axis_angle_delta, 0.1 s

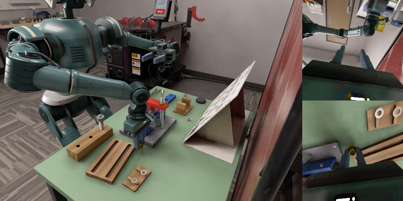R 507 -144 43, 0 0 -100, -1 -100 0, 20. L 426 49 298, 0 -100 0, 100 0 0, 46. Base. Camera 827 -572 522, -47 74 -49, 84 54 1

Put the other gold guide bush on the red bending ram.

right position: 0.0 0.0 2.8; gripper: 0.0
left position: 0.0 0.0 0.0
base: 0.0 0.0 0.0
